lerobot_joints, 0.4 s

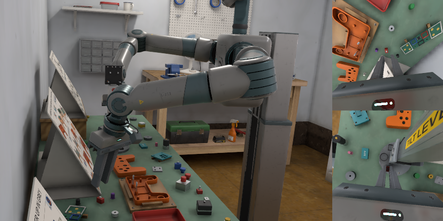R joints 97 18 -116 100 101 -50 -28, 556 26 55, -7 28 -96, 97 23 0, 12. L joints 92 79 -106 93 98 -60 -29, 574 560 72, 23 -19 -95, 63 77 0, 24. Torso joints 674. Base. Camera 478 1505 503, -8 -97 -22, -100 7 6
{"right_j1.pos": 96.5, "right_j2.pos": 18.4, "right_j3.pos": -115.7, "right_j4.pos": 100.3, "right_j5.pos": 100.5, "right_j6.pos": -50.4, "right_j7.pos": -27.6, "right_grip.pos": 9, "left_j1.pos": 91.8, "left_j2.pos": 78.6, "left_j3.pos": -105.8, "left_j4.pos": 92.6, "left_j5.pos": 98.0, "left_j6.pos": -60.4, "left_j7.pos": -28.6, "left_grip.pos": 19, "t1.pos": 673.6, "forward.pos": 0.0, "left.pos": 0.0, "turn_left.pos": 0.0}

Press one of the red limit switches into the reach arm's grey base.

{"right_j1.pos": 95.8, "right_j2.pos": 17.9, "right_j3.pos": -116.1, "right_j4.pos": 100.0, "right_j5.pos": 99.5, "right_j6.pos": -49.6, "right_j7.pos": -26.9, "right_grip.pos": 0, "left_j1.pos": 91.8, "left_j2.pos": 78.6, "left_j3.pos": -105.8, "left_j4.pos": 92.5, "left_j5.pos": 98.1, "left_j6.pos": -60.3, "left_j7.pos": -28.7, "left_grip.pos": 19, "t1.pos": 674.0, "forward.pos": -0.1, "left.pos": 0.0, "turn_left.pos": 0.0}
